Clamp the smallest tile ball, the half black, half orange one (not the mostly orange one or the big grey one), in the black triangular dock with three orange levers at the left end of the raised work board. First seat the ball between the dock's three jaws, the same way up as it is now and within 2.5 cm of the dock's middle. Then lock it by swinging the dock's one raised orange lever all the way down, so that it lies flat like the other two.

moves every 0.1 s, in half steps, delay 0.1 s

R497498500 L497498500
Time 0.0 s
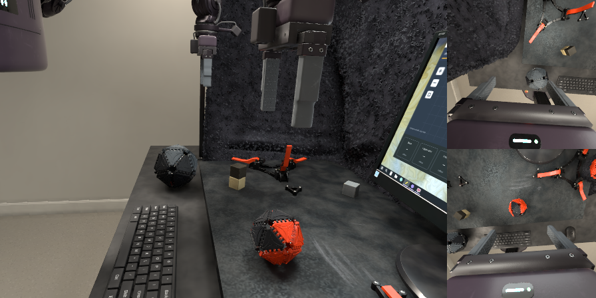C516 R519513337500600500515500401110e474434279 L485511454500600500516500401110e416414474

R498498494 L485504493495502493500
R499498488e497494500 L470510482488504484500
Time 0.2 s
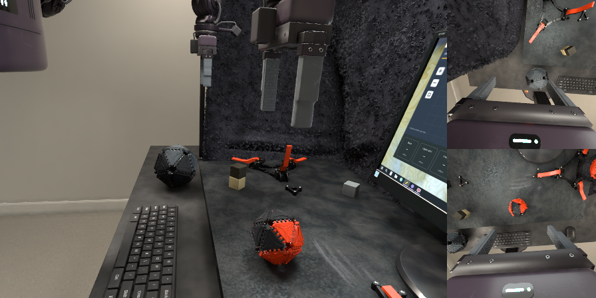C516 R519513336500600500515500401110e474434279 L485511454500600500515499401110e416414474

R498496480e491484494 L459518473484504477500
R496494471e488480489 L453522467480506475500
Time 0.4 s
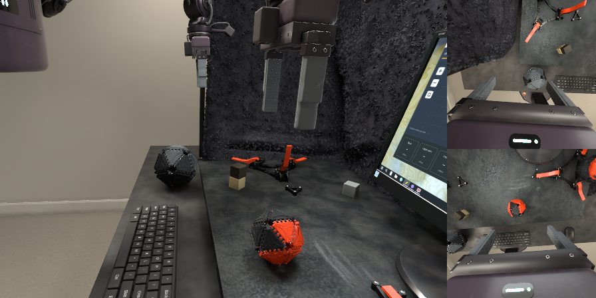C516 R519513335500600500515500401110e473434279 L481513452508600494513493401110e410417478

R500494458e484480484 L457524464479508473500
R503494449e482480481 L467526460482508474500
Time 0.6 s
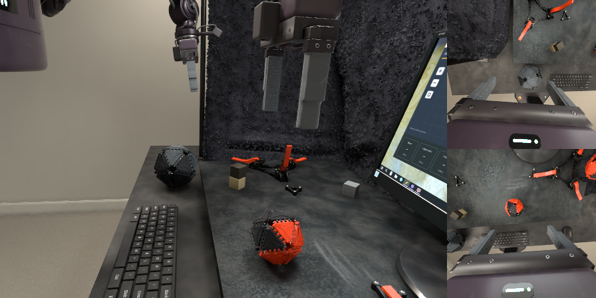C516 R519513331500600500516500401110e471431277 L476515448517598486510484402110e400425485

R504494446e480480482 L474524462484508477500
R505494448e482486481 L480520465487508482500
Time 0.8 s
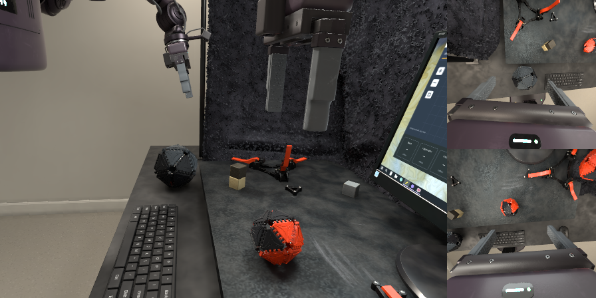C516 R520512326500600500515500401110e469429274 L473518444526594479505477403110e391436490

R501494450e486496480 L482520464488508484500e466646507
R504494443e486500476 L483524455487510482500e467658491
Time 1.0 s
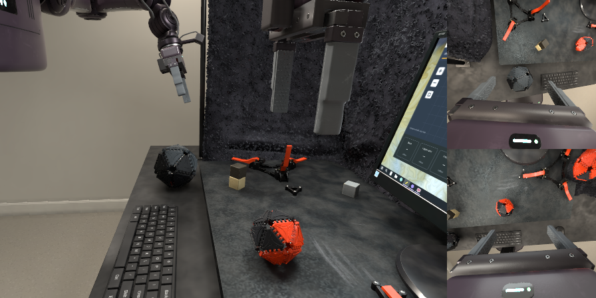C516 R520511320500600500515500401110e467427272 L472521440532591474500473404110e385451493

R506492435e482502474 L486528446485510479500e463636475
R505492431e483502475 L495530430484512477500e466594473
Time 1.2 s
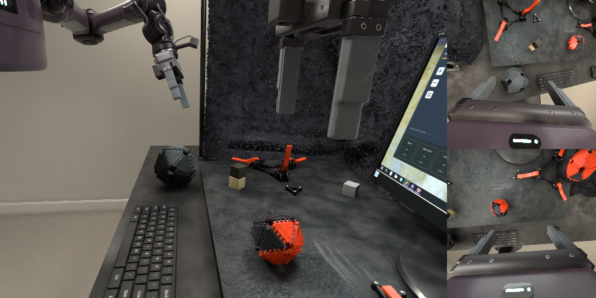C516 R521511314500600500515500401110e465427269 L470524435537587468494467406110e381470492

R504492433 L505530416486512476500e475578471
R505492441 L518522407487510478500e506558477
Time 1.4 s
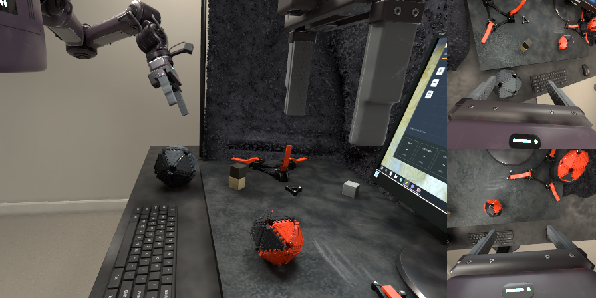C516 R522510306500600500515500401110e462428265 L470527427543581461486463408110e377481489

R505494445 L531516402489510481500e536550485
R503494452 L540512408492508486500e561558479
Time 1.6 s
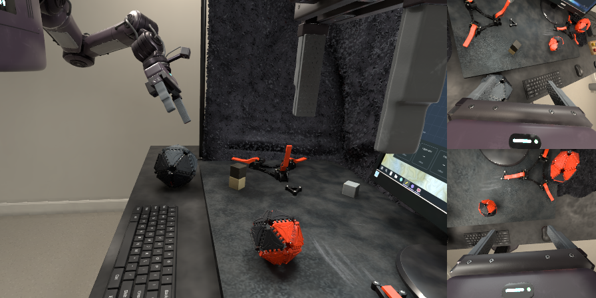C516 R522509300500600500516500401110e460428263 L473530416548576455480460411110e377488486

R500494458 L547510413495504489500e574574463
R501494470 L553512416500504493500e591580448
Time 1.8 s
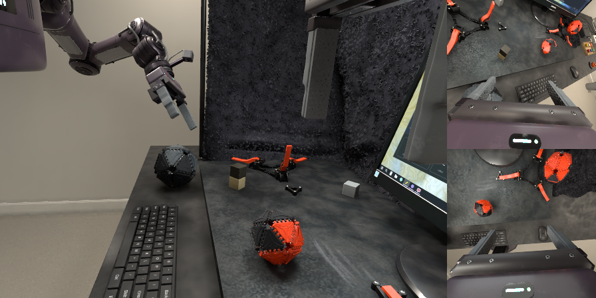C516 R523509295500600500516500401110e459428261 L478531406550572452476459412110e383495484

R500494483 L559514417505504497500e609566443
R499496491 L561518420508502501500e615548438
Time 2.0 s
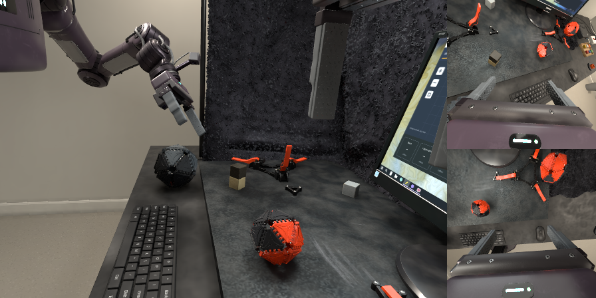C516 R523508292500600500515500401110e458428260 L485533397551571452473460412110e392504478

L558524422512502504500
L554524420517502503500
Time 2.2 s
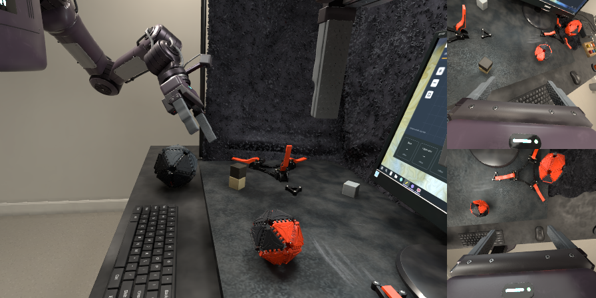C516 R524508291500600500515500401110e458428259 L492535388550574455473463411110e404509472

L551522420520502503500
L550518418521502505500
